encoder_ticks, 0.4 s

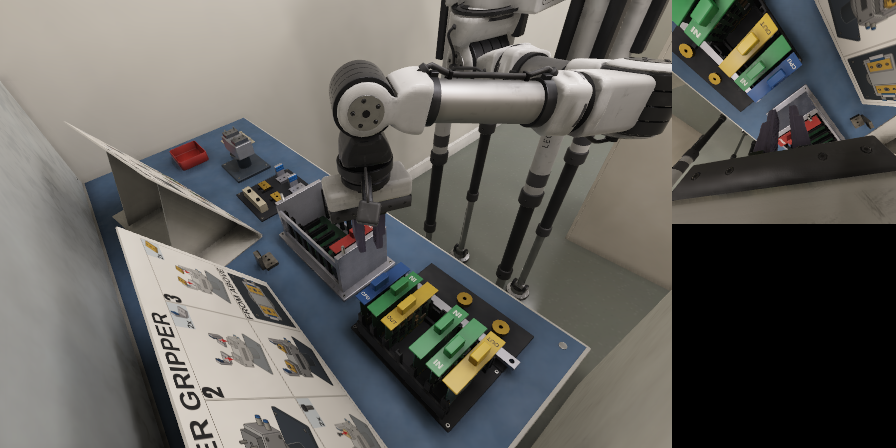R joints -69 98 78 101 -100 -100 83, 712 154 162, 0 -1 -100, 89 -45 1, 16. Torso joints 631. Base. Camera 940 423 535, -39 -62 -68, -77 62 -12
1258,3158,2937,3198,910,913,2997,16,631,0,0,2048

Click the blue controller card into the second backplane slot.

1261,3151,2932,3173,919,901,3224,16,630,0,0,2048
